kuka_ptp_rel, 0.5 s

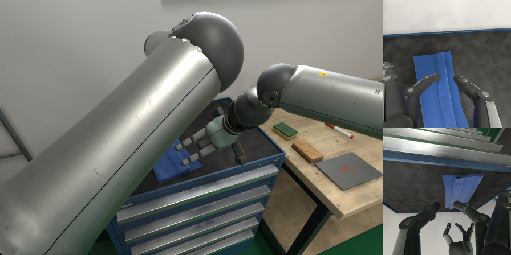R joints 104 4 -97 85 -54 1 28, 581 192 1108, 27 48 -84, -85 53 3, 24, tips 0 -22 145, 23 100 131, 0 20 146, -23 98 133. L joints 117 -21 122 83 42 15 -33, 707 422 1107, 37 32 -87, 61 -79 -3, 25, tips 0 22 145, 23 -101 131, 0 -20 146, -23 -103 129. Torso joints 791. Camera 136 38 1531, 72 34 -61, 43 -90 0

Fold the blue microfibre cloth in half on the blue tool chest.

R: PTP_REL {A1 -0.86, A2 -6.31, A3 -0.42, A4 -4.38, A5 -1.48, A6 -1.23, A7 2.66}
R: GRIP(19.9)
R: SET_thumb({thumb_x 0.0, thumb_y 2.1, thumb_z 0.0})
R: SET_index({index_x 0.0, index_y -0.9, index_z 0.8})
R: SET_middle({middle_x 0.0, middle_y -2.2, middle_z 0.1})
L: PTP_REL {A1 -1.40, A2 6.10, A3 0.78, A4 -5.69, A5 2.21, A6 4.57, A7 2.32}
L: GRIP(24.2)
